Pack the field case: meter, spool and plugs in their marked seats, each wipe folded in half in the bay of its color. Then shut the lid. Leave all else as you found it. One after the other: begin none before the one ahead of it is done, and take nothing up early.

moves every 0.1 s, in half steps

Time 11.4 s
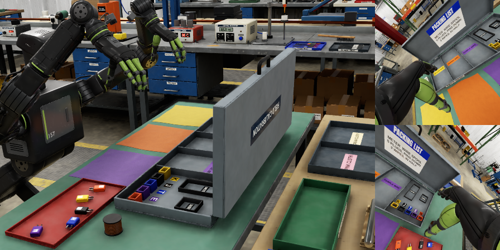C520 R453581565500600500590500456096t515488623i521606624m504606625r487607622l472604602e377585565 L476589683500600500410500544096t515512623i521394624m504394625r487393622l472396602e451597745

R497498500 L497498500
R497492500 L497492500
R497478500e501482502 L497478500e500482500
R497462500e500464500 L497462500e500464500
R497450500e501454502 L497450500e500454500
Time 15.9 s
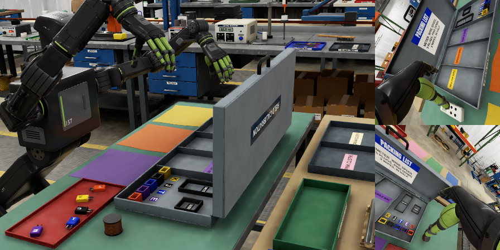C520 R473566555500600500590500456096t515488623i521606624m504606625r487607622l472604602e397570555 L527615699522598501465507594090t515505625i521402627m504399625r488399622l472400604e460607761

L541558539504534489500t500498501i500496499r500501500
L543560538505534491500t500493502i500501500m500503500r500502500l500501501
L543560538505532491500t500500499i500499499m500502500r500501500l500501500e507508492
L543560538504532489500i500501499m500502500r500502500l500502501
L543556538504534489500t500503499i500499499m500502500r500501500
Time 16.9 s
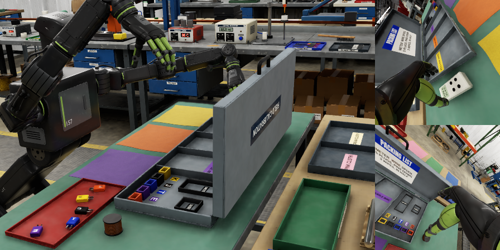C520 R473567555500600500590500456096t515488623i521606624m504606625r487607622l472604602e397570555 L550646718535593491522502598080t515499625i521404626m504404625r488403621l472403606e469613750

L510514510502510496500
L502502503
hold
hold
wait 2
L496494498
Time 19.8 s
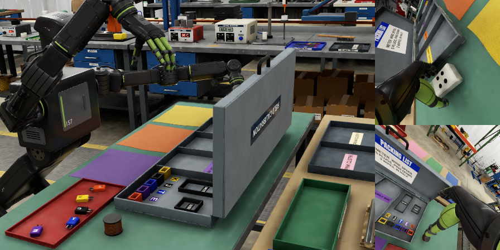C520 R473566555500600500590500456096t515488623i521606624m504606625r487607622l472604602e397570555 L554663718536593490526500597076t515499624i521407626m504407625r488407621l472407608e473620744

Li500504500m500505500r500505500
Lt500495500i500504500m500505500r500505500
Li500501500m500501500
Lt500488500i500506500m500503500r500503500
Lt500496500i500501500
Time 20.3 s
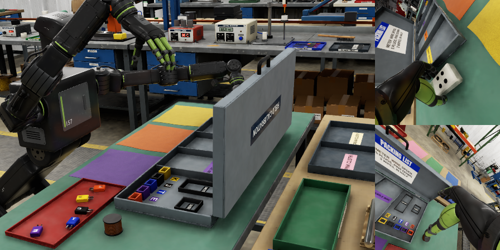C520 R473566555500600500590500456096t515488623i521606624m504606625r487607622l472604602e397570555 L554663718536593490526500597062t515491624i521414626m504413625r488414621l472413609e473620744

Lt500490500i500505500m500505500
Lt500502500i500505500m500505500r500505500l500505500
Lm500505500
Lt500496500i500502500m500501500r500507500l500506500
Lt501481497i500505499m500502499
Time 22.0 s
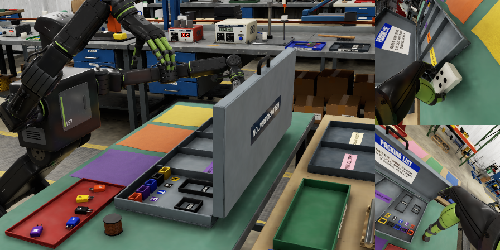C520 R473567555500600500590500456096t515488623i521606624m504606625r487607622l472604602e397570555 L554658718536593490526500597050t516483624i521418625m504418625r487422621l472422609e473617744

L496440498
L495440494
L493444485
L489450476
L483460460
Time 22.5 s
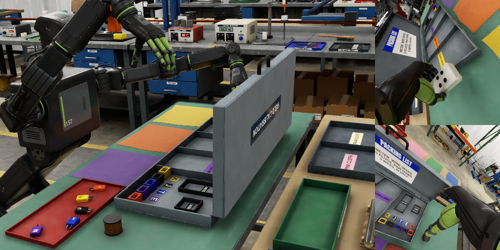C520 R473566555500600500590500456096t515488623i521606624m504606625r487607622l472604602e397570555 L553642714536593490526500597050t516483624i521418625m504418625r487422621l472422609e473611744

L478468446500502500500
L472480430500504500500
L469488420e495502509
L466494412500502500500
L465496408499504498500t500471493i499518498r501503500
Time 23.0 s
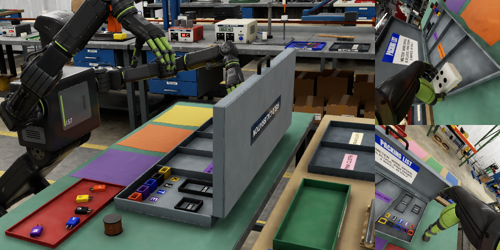C520 R473566555500600500590500456096t515488623i521606624m504606625r487607622l472604602e397570554 L546639694536593490528500596050t516483624i521418625m504418625r487422621l472422609e472612747

L465498405
L465496405500504500500
L465496405498504501500e514498476
L464496403498504501500
L464496406499504498500
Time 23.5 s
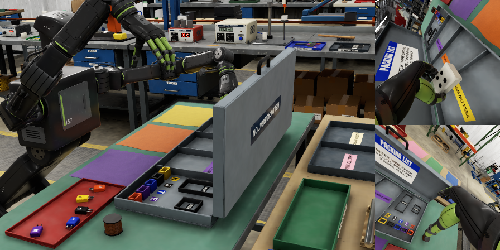C520 R473566555500600500590500456096t515488623i521606624m504606625r487607622l472604602e397570554 L537640668535593488531500595050t515483624i521418626m504418625r488423621l472422609e474613742

L465498405
L467496406500504500500
L465496405e520494451
L465496405500504500500e519492449
L465496405499504498500e518494445
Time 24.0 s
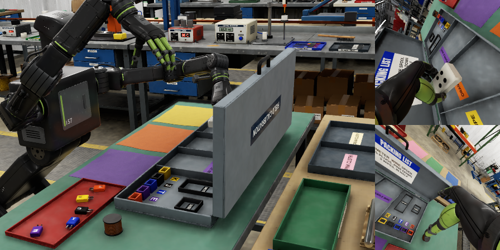C520 R473567555500600500590500456096t515488623i521606624m504606625r487607622l472604602e397570554 L529640643535593487534500594050t515483624i521418626m504418625r488423621l472422609e479612730

L465498405e517496441
L464496406500504500500e513496436
L465498408e512496432
L467498406499504498500e508494430
L465496405e506494427
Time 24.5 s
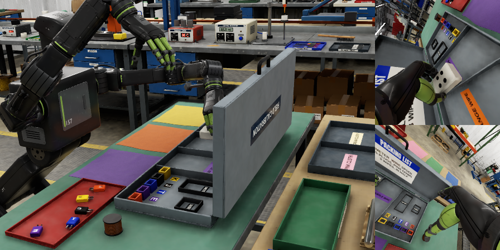C520 R473567555500600500590500456096t515488623i521606624m504606625r487607622l472604602e397570555 L520640617535593486537500593050t515483624i521418626m504418625r488423621l472422609e483611712

L464498406500502500500e502494422
L465496408500504500500e496492421
L465498408e492494419
L465498408499504498500t499471492e488494417
L465494408
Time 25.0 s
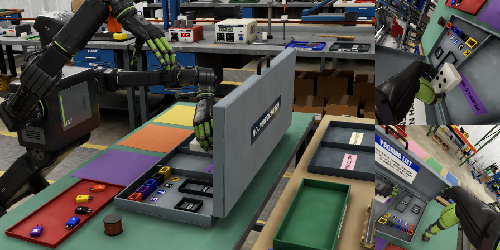C520 R473566555500600500590500456096t515488623i521606624m504606625r487607622l472604602e397570554 L511640591534593485540500592050t515483624i521419626m504418625r488422621l472422609e482609691

L468500408499504498500
L468502408
L470500417
L471506428497502500500
L479514448e468498441
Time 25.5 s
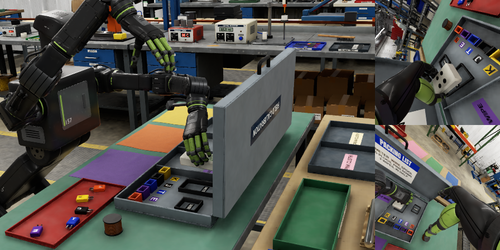C520 R473566554500600500590500456096t515488623i521606624m504606625r487607622l472604602e397570554 L503643569533593484542500591050t514484624i521419626m504418625r488422621l472422609e474608668

Re503504508 L487522464500502500500t502470492e472498456
L498528484e483508472
L499532496e496516488
L501536502e499520498
L500522503
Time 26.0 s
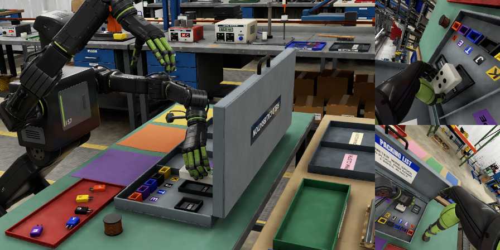C520 R473567555500600500590500456096t515488623i521606624m504606625r487607622l472604602e397570554 L503651565534593484543500591050t514483624i521419626m504418625r488422621l472422609e470610662

L498508504
hold
L497496502
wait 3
L499496506
L501496507
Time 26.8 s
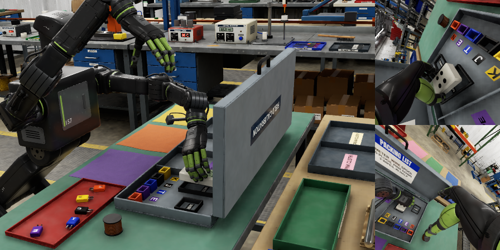C520 R473567554500600500590500456096t515488623i521606624m504606625r487607622l472604602e397570554 L503652565534593484543500590050t514483624i521419626m504418625r488422621l472422609e470611662

Lt503471492
hold
hold
L498502504499500498500
L498506504499500496500
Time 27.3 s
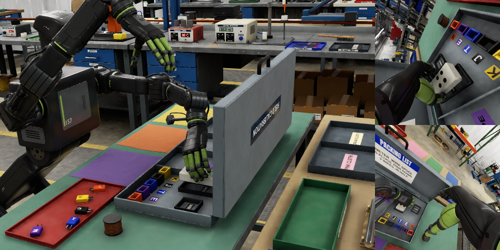C520 R473567554500600500590500456096t515488623i521606624m504606625r487607622l472604602e397570554 L503653565534593484543500590050t516483624i521418626m504418625r488423621l472422609e471611663

L499512506498500494500
L499516506498500494500
L499516506
L498514504499500498500
L498512504
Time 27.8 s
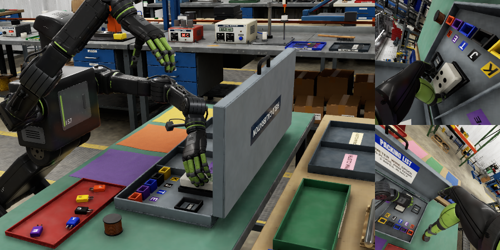C520 R473567555500600500590500456096t515488623i521606624m504606625r487607622l472604602e397570554 L504657566538591483543499590050t516483624i521418626m504418625r488423621l472422609e472614665

L498512504
L500514503
L500516503
Lt502471493m501511497
L497504505
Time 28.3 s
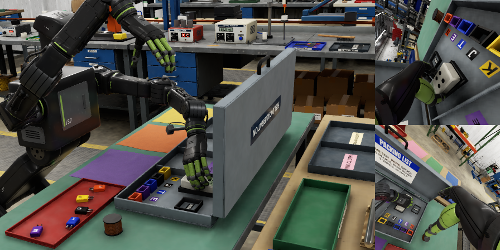C520 R473567554500600500590500456096t515488623i521606624m504606625r487607622l472604602e397570554 L504659565538591483543500590050t514483624i520418626m503418626r488422621l472422609e472615665

hold
hold
L497502505t502478496i500514498m501508498
L497498505t501492500i500505500m500503500r500501500
Lt500501500i500499500m500499500r500499500l500499500
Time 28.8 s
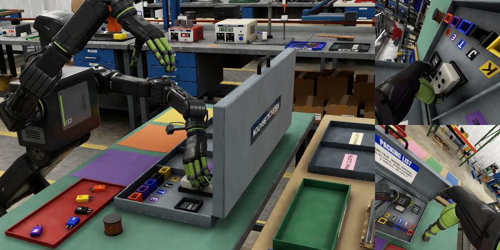C520 R473567554500600500590500456096t515488623i521606624m504606625r487607622l472604602e397570554 L504659565538591483542500591052t514484624i520418626m504417626r488423621l472422609e472615665

Lt500503500i500497500m500497500r500496500l500496500
Lt500504499i500495500m500495500r500494500l500495500
Lt501509500i501494500m500494500r500493500l501494500
Lt501507500i501497500m500498500
Lt501508501i501497500m500498500r500493500l500492499
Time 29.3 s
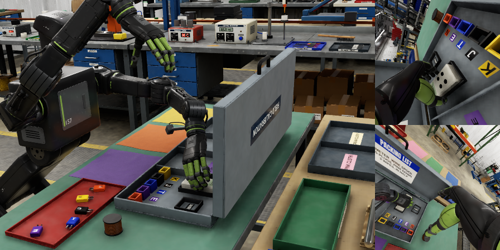C520 R473566555500600500590500456096t515488623i521606624m504606625r487607622l472604602e397570554 L504659566538591483543499590066t514492624i521412626m504411626r488415621l473415609e472615665

L500496503t501505500i500498500m500498500r499494500
L500494503r499495500l500496499
L498488504
L495480504t500502500i500498500m500498500r500497500l501498500
L495470504
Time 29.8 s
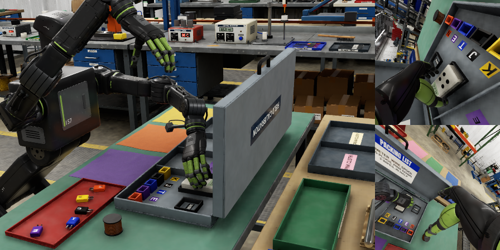C520 R473567555500600500590500456096t515488623i521606624m504606625r487607622l472604602e397570554 L504658566538591483543499590073t515498624i521409626m504409626r487409621l473409608e472614665

L497462505t500503500i500497500m500497500r500497500l500498500
L496458508l499497499
L494458515t500503500i500497500m500497500r500497500l499496498
L494458525t500502500r500498500e511474527
L496458537t500503500i500497500m500497500r500497500l500497498
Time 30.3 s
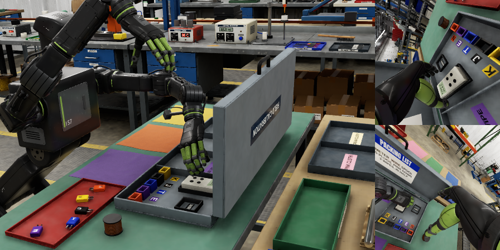C520 R473567554500600500590500456096t515488623i521606624m504606625r487607622l472604602e397570555 L503647569538591483543499590082t515502624i521405626m504405626r487404622l473406607e474609668

L495456548
L494454556t500503500i500497500m500497500r500497500l499495498
L494458563l499495498
L493460565t500502500i500498500m501497500r500498500l499495498
L492466555
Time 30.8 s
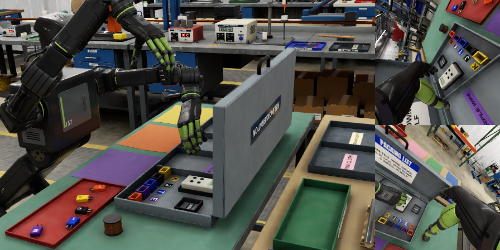C520 R473567555500600500590500456096t515488623i521606624m504606625r487607622l472604602e397570555 L501637583538591483543499591089t515505624i521401626m504402626r487401622l472402605e480603684

L494474541
L496486521
hold
hold
hold
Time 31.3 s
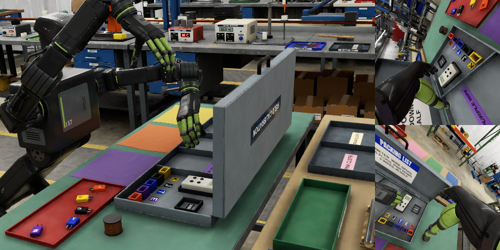C520 R473567555500600500590500456096t515488623i521606624m504606625r487607622l472604602e397570555 L501633588538591483543499590090t515506624i521401626m504400626r487400622l472400605e481602689

hold
hold
R491516495 L500496513
R482538484500502500500t500501500r500498500l500499501 L500494526
R472562468500506500500t500505502i500497501m500498500 L500490538e506492536
R465576459500506500500t500502501m500497500r500498500l500498501 L502486547
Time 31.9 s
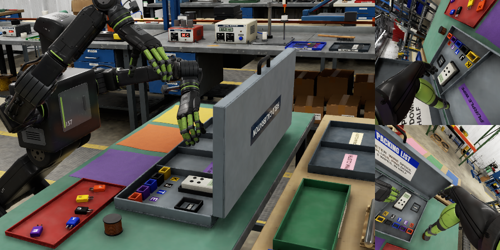C520 R470574551500600500589500454096t515489623i521605624m504606625r488605622l472603603e393576548 L501633592538591483543499590090t515506624i521401626m504400626r487400622l472400605e481601694

R461584457500506500500r500499500 L501486553
R462584459500506500500t500501500m500499500r500498500 L498488552
R464584457500506500500i500499500m500499500 L499486554
R464584457501506502500t500502500r500498500l500499501 L501484553
R462584459501506502500t500501500i500499500m500498500 L501486553
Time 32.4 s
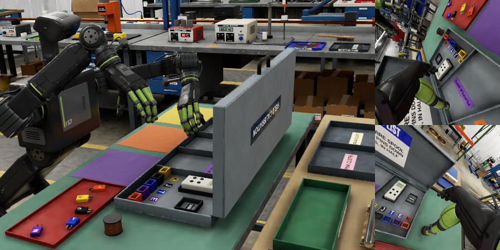C520 R461595540500600500586500450096t515492624i521602625m504603625r488603622l472602603e378592534 L501630605538591483543499590090t515506624i521401626m504400626r487400622l472400605e482601707

R462584459500506500500t500502500i500499500m500499500r500498500 L501488553
R462584456500506500500t500501500i500498500m500497500l500498501 L503488552e496496544
R464584457500506500500t500502500m500499500r500497500l500498501 L503486552e494494543
R463586460500506500500t500506501i500497500m500498500r500498500 L501486553
R460586460500506500500t500502500m500497500r500498500l500499501 L501490553
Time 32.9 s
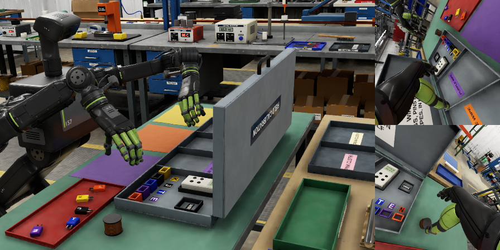C520 R451619528500600500584500445091t515495624i521600625m504601625r488600622l472599605e362605528 L502627618538591483543499590090t515506624i521401626m504400626r487400622l472400605e481601719

R462582459500506500500t500505501i500497501m500498500 L501486553
R463582460500504500500t500499500i500499500m500497500r500498500l500498501 L503486552
R472568468500504500500 L502488542
R480546478 L502492532
R490522490 L501496517
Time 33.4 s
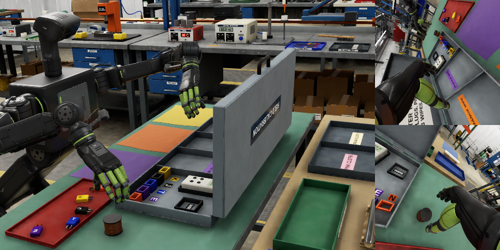C520 R442641517500600500581500441085t515497625i521597625m504597625r488597622l472597606e348612528 L502624631538591483543499590090t515506624i521401626m504400626r487400622l472400605e479601729

R496506498
hold
R498498501500502500500
hold
hold
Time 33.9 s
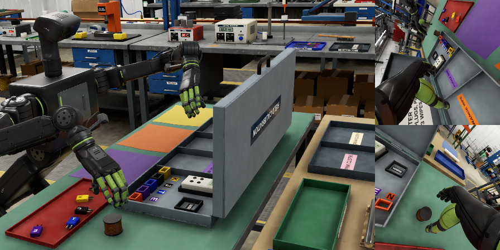C520 R442642517500600500581500441085t515497625i521597625m504597625r488597622l472597606e348613528 L502624631538591483543499590090t515506624i521401626m504400626r487400622l472400605e479601729

hold
hold
R500494503
hold
R500494503
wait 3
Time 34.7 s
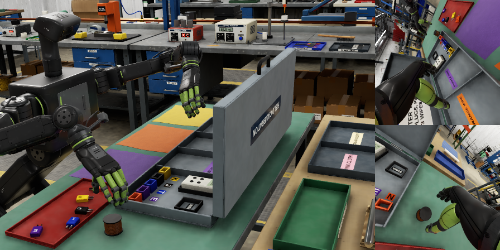C520 R442641517500600500580500441085t515497625i521597625m504597625r488597622l472597606e348612528 L502624631538591483543499590090t515506624i521401626m504400626r487400622l472400605e479601729

R500508503t500502500i500498500m500499500r500499500
R500518503t500507501i500496501m500498500r500497500l500499501
R497530502t500502500i500499500m500499500
R498538501t500508501i500496501m500497500r500497500l500497501
R498542501t500500499i500501500m500499500
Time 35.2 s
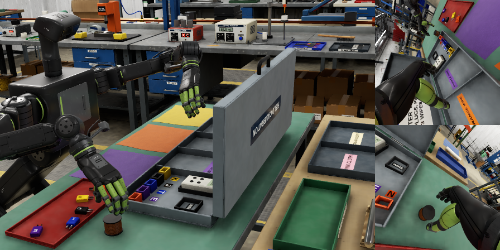C520 R442649517500600500581500441076t515503625i521593626m504595625r488594622l472594607e347614528 L502624631538591483543499590090t515506624i521401626m504400626r487400622l472400605e479601729

R498538501t500509500i500495500m500496500r500498500
R498534501t500498499i500501499m500499500
R500530503t500508500i500496500m500495500r500498500l500499501
R500526503t500499500i500502500m500499500
R498524501t500505500i500498500m500498500e497498500
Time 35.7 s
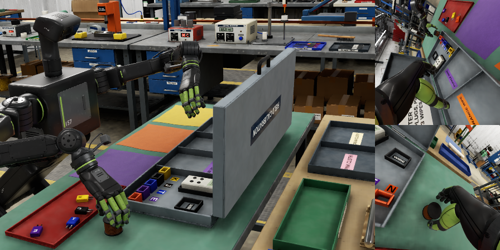C520 R442658517500600500581500441068t515508625i521591626m504591625r488592622l472593608e345616528 L502624631538591483543499590090t515506624i521401626m504400626r487400622l472400605e479601729

R498518501t500495499i500500499
R498512501
hold
hold
Rt500506500i500493500m500494500r500494500l501493501
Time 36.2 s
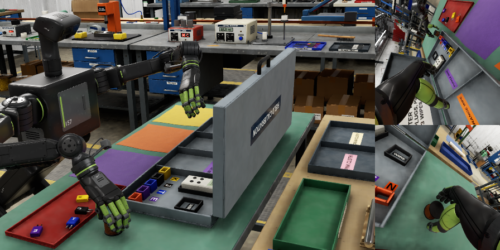C520 R442661517500600500581500441072t515504624i521590625m504590625r488591622l472592608e345616528 L502624631538591483543499590090t515506624i521401626m504400626r487400622l472400605e479601729

Rm500490500r500489500
Rt500506500i500494500m500495500r500495500l500493501
Rt500505500i500495500m500495500r500495500l500496500
Rt500507500i500496500m500499500
R500498503t500503500m500498500
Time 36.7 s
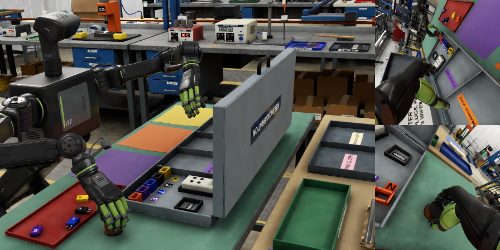C520 R442661517500600500580500441053t515514624i521581625m504581625r488581622l473582609e345616528 L502624631538591483543499590090t515506624i521401626m504400626r487400622l472400605e479601729

Rt500506500i500496500m500498500r500494500l500495500
Rt500503500i500495500m500495500r500495500
Rt500504500m500495500r500495500l500495500
Rt500504500i500496500m500495500r500495500l500495500
Ri500496500m500495500r500495500
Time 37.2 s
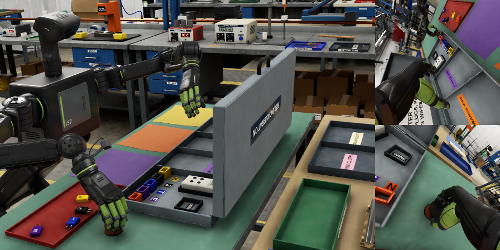C520 R442661517500600500581500441043t515518624i521575625m504575625r488574622l473575609e345616528 L502624631538591483543499590090t515506624i521401626m504400626r487400622l472400605e479601729

Rt499500500i500499500m500498500r500496500l500496500
Rt501511498i500495499m500498499
Rt502523495i500489498m500496498
Rt503529492i500486497m500494498
Rt502525493
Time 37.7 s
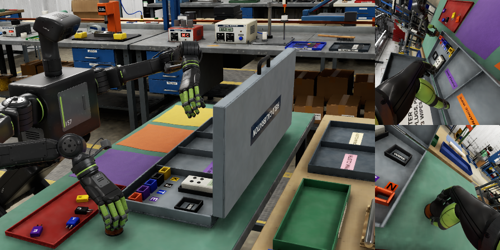C520 R442661517500600500581500441038t515522624i521575625m504574625r488571622l473572609e345616528 L502624631538591483543499590090t515506624i521401626m504400626r487400622l472400605e479601729

Rt502524494i499484497m500492498r500497500l500498500
Rt502522494i499484497
Rt502520495i499485497
Rt502519496i500487498m500493499
Rt501517496i500488498m500494499
R498496501t502519496i500486498
R498494501t502526493i499483496m501492498
